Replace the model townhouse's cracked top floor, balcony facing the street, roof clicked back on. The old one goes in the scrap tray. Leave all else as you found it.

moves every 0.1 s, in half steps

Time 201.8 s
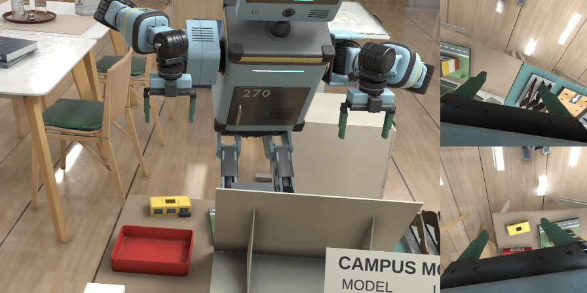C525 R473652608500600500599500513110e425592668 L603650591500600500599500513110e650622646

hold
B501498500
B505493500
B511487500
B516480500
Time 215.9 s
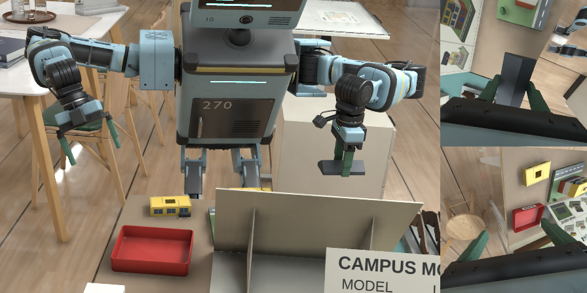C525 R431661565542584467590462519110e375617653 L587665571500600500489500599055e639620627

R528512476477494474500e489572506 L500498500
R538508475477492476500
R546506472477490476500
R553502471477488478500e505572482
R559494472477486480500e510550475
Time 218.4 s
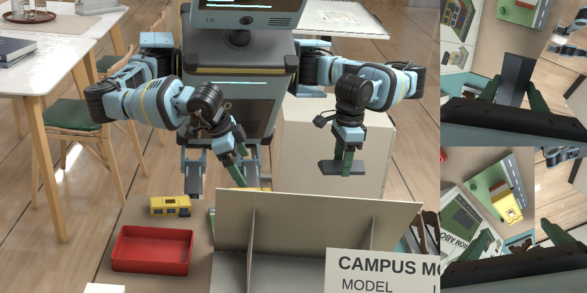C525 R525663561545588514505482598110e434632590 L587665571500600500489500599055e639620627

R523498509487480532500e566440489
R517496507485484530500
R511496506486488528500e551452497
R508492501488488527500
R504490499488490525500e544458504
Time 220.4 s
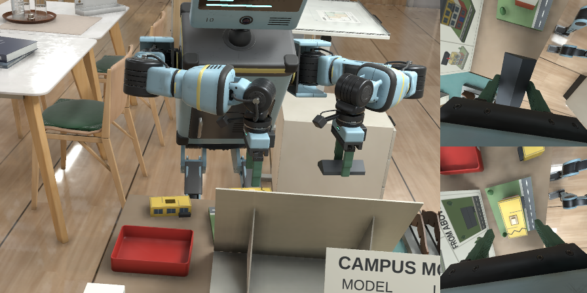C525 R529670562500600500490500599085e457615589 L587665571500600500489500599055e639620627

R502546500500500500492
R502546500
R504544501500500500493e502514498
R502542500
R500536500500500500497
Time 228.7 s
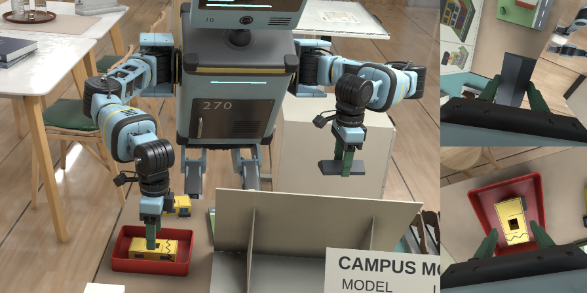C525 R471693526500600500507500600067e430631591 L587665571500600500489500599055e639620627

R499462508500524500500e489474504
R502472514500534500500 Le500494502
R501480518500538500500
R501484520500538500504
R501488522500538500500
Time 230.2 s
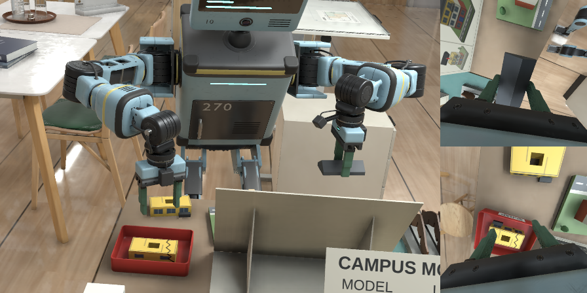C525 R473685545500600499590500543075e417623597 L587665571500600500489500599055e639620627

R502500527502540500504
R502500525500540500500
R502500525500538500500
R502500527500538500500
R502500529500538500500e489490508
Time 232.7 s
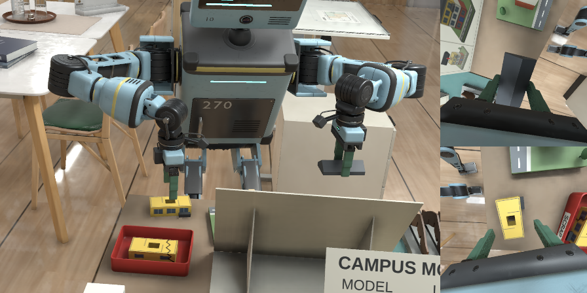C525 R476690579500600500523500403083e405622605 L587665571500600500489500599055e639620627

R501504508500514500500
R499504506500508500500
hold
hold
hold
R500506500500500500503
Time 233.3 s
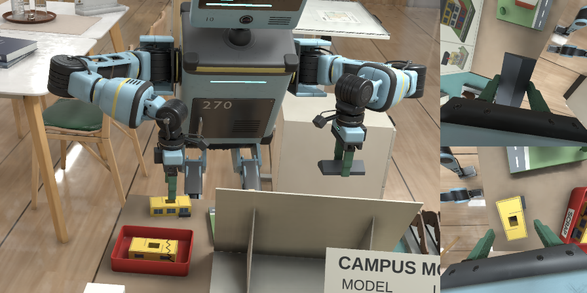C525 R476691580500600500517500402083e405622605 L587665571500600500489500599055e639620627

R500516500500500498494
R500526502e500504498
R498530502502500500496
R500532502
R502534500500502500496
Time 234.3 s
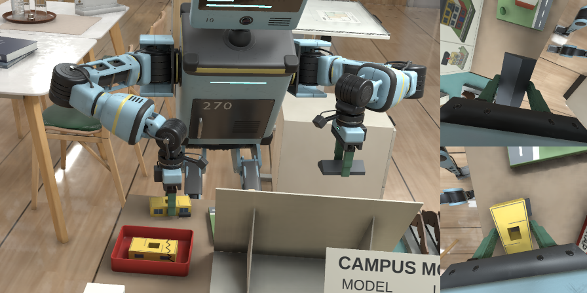C525 R477705580500600501517501401069e406628603 L587665571500600500489500599055e639620627

R502502500500500500503
hold
R500500500500500500496
hold
hold
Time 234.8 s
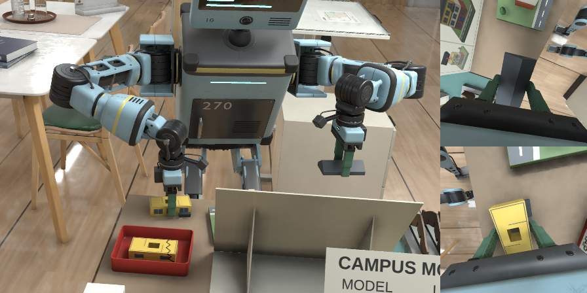C525 R477705580500600501517501401067e406628603 L587665571500600500489500599055e639620627

hold
R500500500500500500493
R500500498
hold
hold
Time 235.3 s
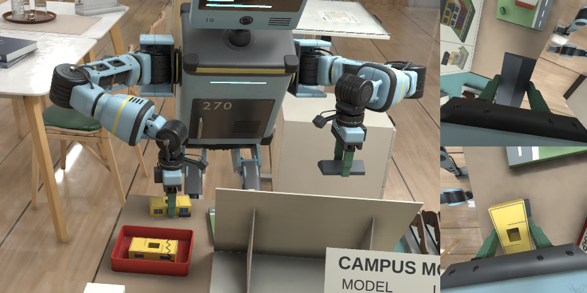C525 R477705580500600501517501401060e406628603 L587665571500600500489500599055e639620627

R500500500500500500484
hold
hold
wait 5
R500492500
R502482500
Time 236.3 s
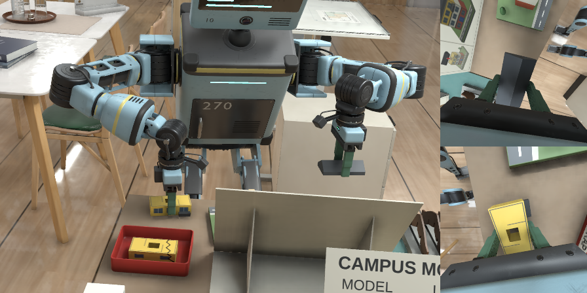C525 R477704580500600501517501401055e406628603 L587665571500600500489500599055e639620627

R502472498500494500500
R502468498500486500500
R500466498500476500500
R502466498500466500500e500480502
R502466498500462500500
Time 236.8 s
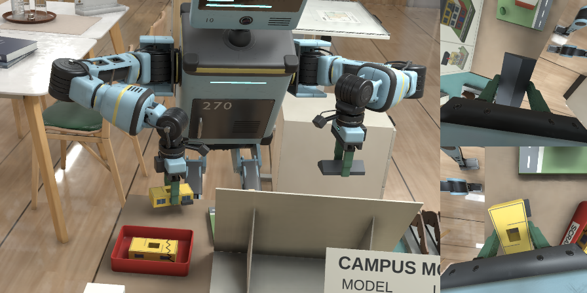C525 R477696579500600500537500407055e406624604 L587665571500600500489500599055e639620627

R504466499502460500500
R505464497500460500500
R507464497500462500500
R510464497500462500500e508482497
R511464496500462500500
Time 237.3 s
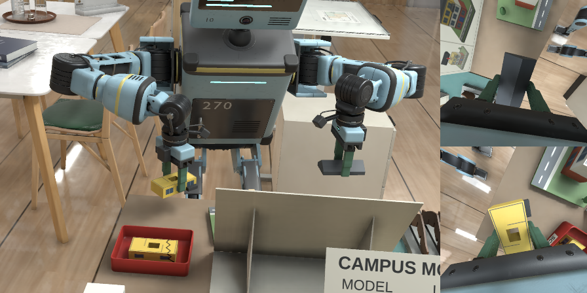C525 R479686579500600501568500427055e407620604 L587665571500600500489500599055e639620627

R513464496500462500500
R512466498500462500500
R517468496500462500500
R519470495500460500500e517482492
R521472493500460500500
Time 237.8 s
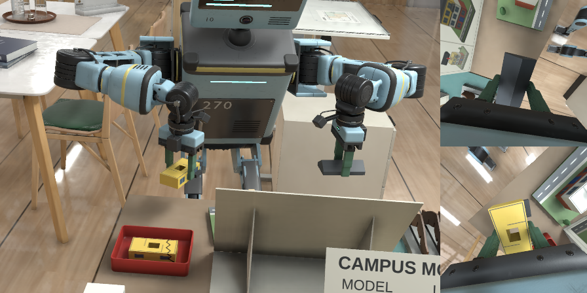C525 R483677577500600501590501456055e410616602 L587665571500600500489500599055e639620627

R524474491500462500500
R525480492500462500500
R527482492500462500500
R529482492500462500500
R530482490500462500500
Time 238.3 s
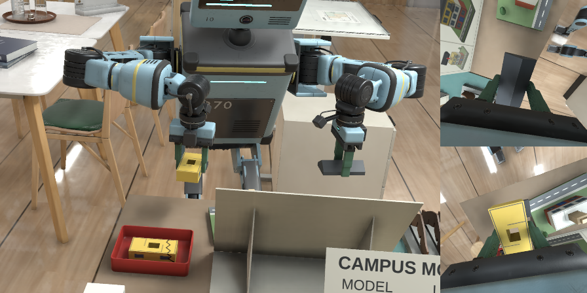C525 R491672575499600501600501491055e417614599 L587665571500600500489500599055e639620627

R532486490500462500500e530490488
R532490490498462500500
R530490490498460500500
R530490488500460500500
R532492489500462500500
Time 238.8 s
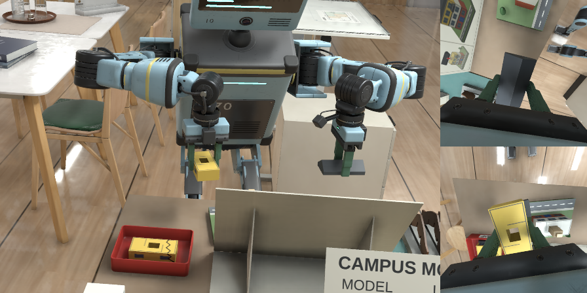C525 R499669572499600500596501528055e425613595 L587665571500600500489500599055e639620627

R534492489500462500500
R536494489500462500500
R536498489500462500500e536498489
R534498489500462500500
R534498489498462498500
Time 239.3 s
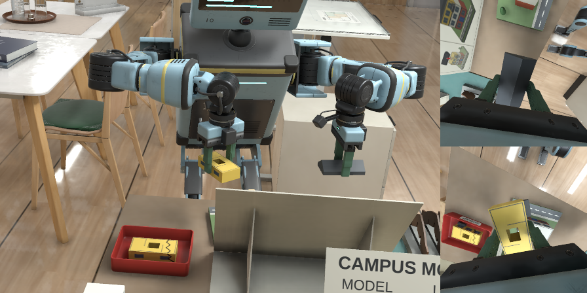C525 R509668569499600500580500560055e434613592 L587665571500600500489500599055e639620627

R534500489498460498500
R532498489500460500500
R534498489500462500500
R534500489500462500500e537500493
R534500491500462500500
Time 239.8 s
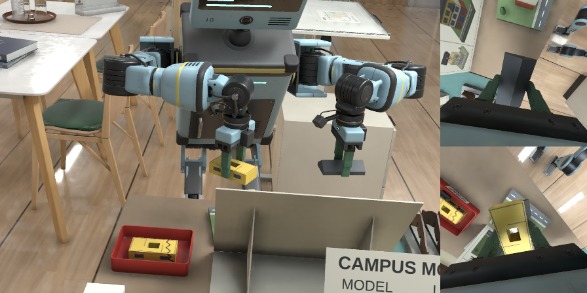C525 R518668566500600500552500585055e444615590 L587665571500600500489500599055e639620627

R534502491498462500500
R531506492498462500500
R531506492500462500500
R529510492500462500500
R527512492500460500500
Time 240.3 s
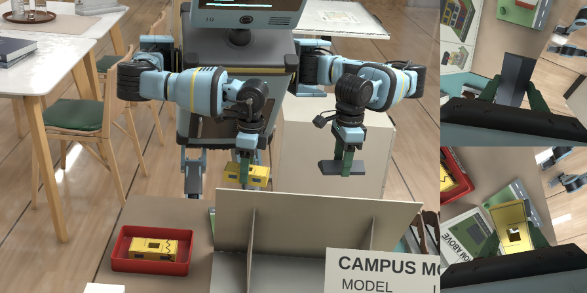C525 R526670564500600500518500598055e452617588 L587665571500600500489500599055e639620627

R521514493500460500500e524506500
R513516494500464500500
R508516497500472500500
R506514499500480498500
R502508500500488498500
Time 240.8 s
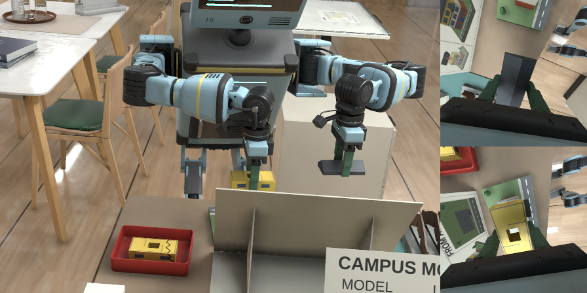C525 R529674563500600500491500600055e456620588 L587665571500600500489500599055e639620627

R500506500500494500500
hold
hold
hold
R500502498
R502504498
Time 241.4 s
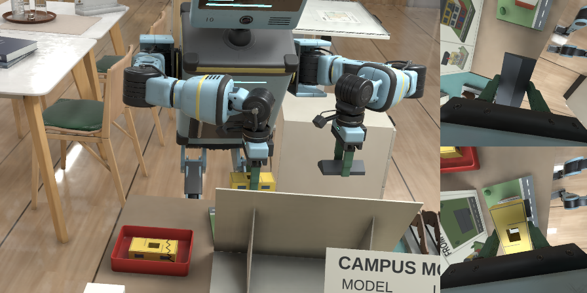C525 R529675562500600500490500599055e457621588 L587665571500600500489500599055e639620627

R502506498
R500508498
R500510498
R500510500500498500500
R502508500
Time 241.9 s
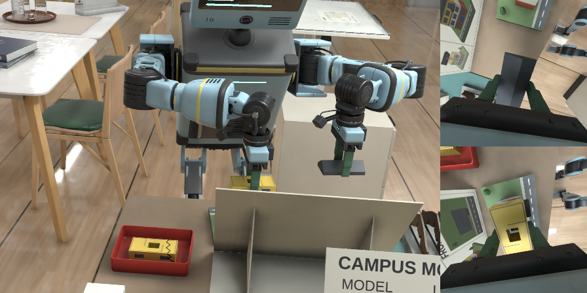C525 R530677562500600500489500599055e457622588 L587665571500600500489500599055e639620627

R502506500
hold
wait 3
R498500502
hold
R498500502500502500500
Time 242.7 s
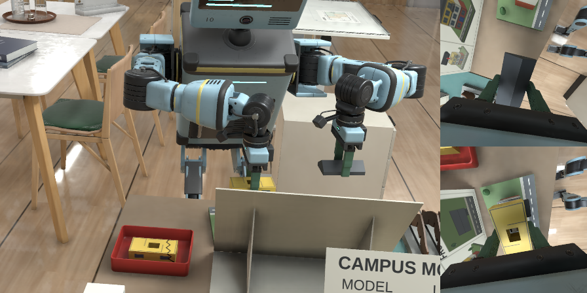C525 R530678562500600500489500599055e457623588 L587665571500600500489500599055e639620627

hold
hold
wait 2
R500502502
R500504502
R500506500
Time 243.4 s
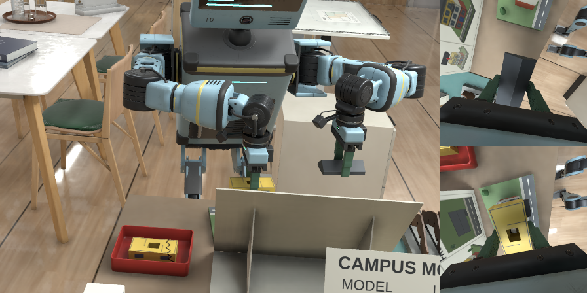C525 R529679563500600500490500599055e457623588 L587665571500600500489500599055e639620627

R500508500
R500508500
R500506502
hold
hold
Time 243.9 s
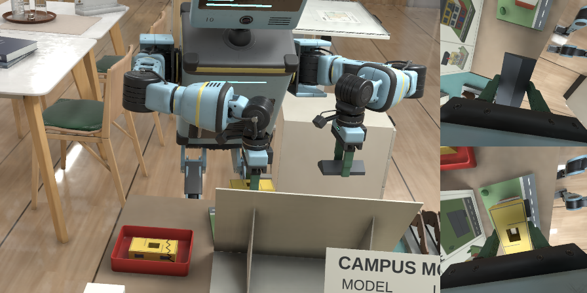C525 R529680563500600500490500599055e456624588 L587665571500600500489500599055e639620627

R500504500
R502508500
R502510500
R500512500
R500514500
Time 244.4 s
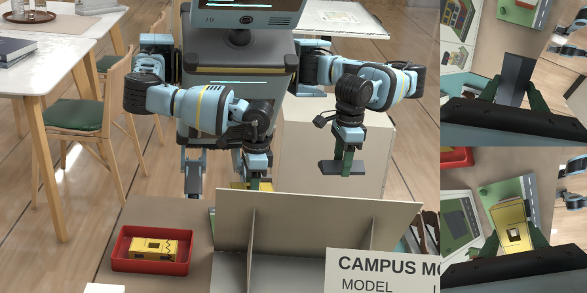C525 R530683563500600500490500599055e457625587 L587665571500600500489500599055e639620627

R500514498
R500514498e500500500
R498512500
R500508502
R500506500
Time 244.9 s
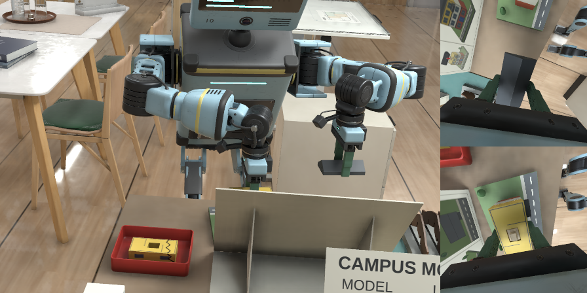C525 R530686563500600500490500599055e457626587 L587665571500600500489500599055e639620627

hold
hold
R500502500500500500518
hold
hold
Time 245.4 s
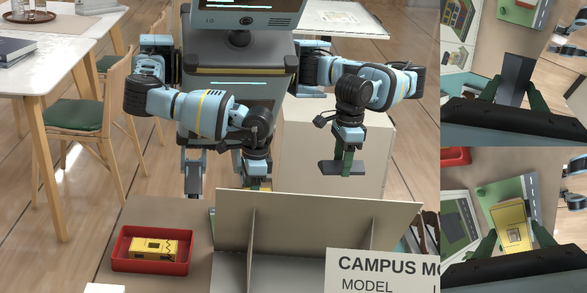C525 R530686562500600500490500599073e457626587 L587665571500600500489500599055e639620627

hold
hold
R500492502
R500482500
R500468500
R498454498
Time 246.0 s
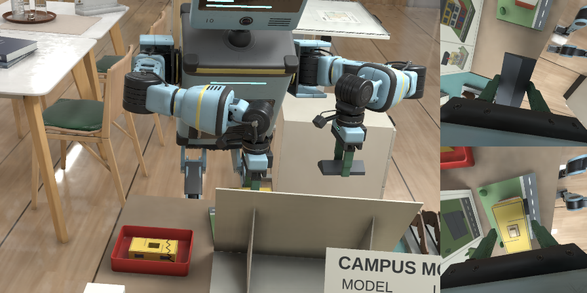C525 R530681563500600500490500599073e457625587 L587665571500600500489500599055e639620627

R496438499
R492428503e491460505
R479426503
R465432503500500500505
R443458506
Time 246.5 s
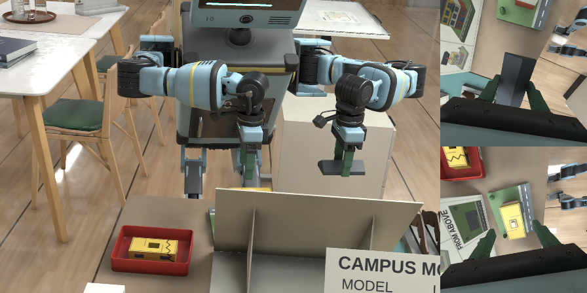C525 R524663563500600500490500599078e453616589 L587665571500600500489500599055e639620627

R424478507e426488509
R416494508
R414498508500500500504
R416498508
R414500510502500500503e424500523
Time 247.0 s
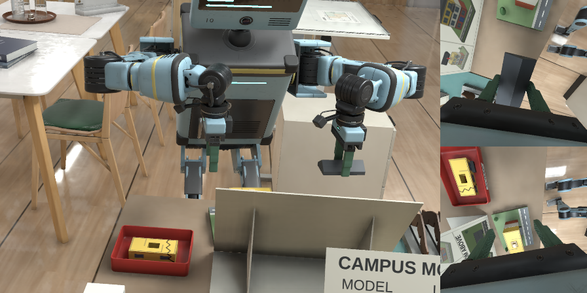C525 R501661566500600499490501599085e431615593 L587665571500600500489500599055e639620627

R416500510
R416502510500500500503
R413506512
R413504514
R419504512e438506539
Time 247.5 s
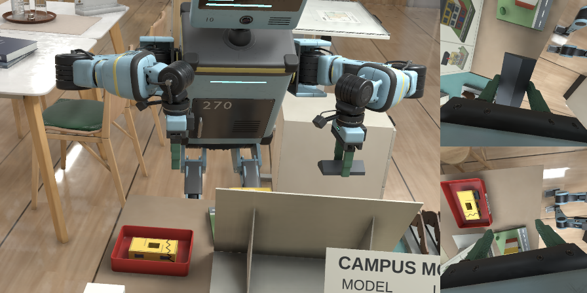C525 R478662569501600499490501599088e411618602 L587665571500600500489500599055e639620627

R428502510
R438502507
R447504504
R463502503
R479500503
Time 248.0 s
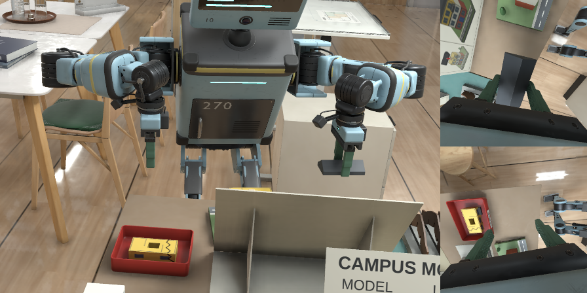C525 R464663570501600500490500599088e399620610 L587665571500600500489500599055e639620627

hold
R498500500
hold
hold
L496500499
L490498499
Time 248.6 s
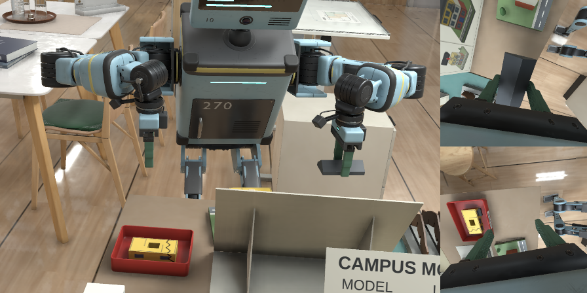C525 R463663571500600500490500599088e398620611 L587665571500600500489500599055e638620627

L480498497
L472498496
L464498495
L458498494
L449498492
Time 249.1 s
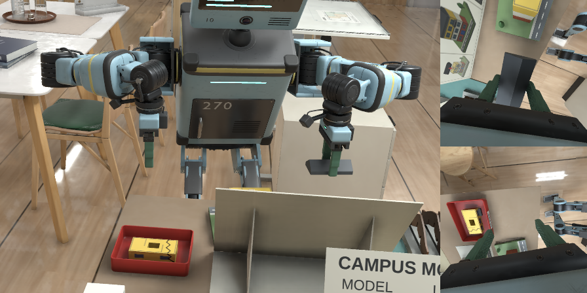C525 R463663571500600500490500599088e398620611 L578664569500600500489500599055e634620623

L441498491
L439498489e458488472
L437496489
L435498488
L433502488
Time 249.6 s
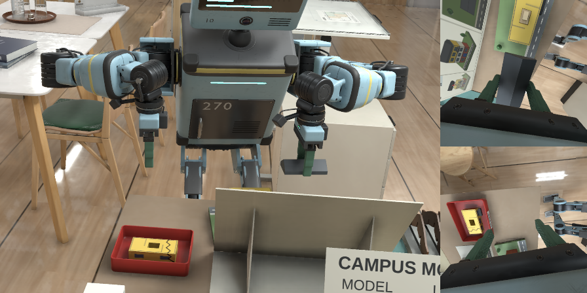C525 R463663571500600500490500599088e398620611 L560664567500600500489500599055e622618615

L433502488
L433500490
L433502490
L433504490
L436504493
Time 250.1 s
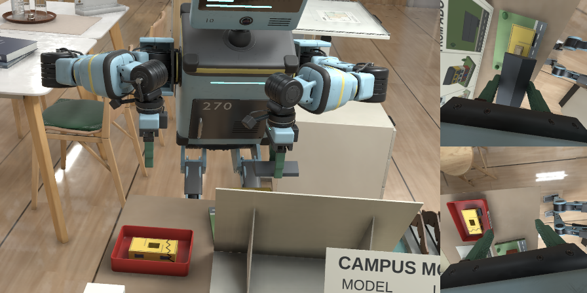C525 R463663571500600500490500599088e398620611 L542665564500600500489500599055e606618608

L440504493
L442510494
L448518494
L466532495
L488540496
